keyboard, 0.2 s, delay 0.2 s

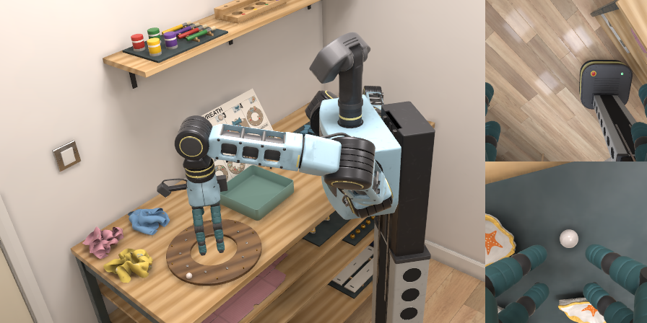R 401 1177 1999, -8 99 12, -83 0 -56, 30, tips 18 -23 131, 19 23 131, -19 23 131, -19 -23 131. L -144 717 905, 0 100 0, -10 0 100, 112, tips 19 66 131, 19 -66 131, -19 -66 131, -19 66 131. Base. Camera 1242, -5 53 85, 99 10 0

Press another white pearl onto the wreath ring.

R> a3 f17 w2
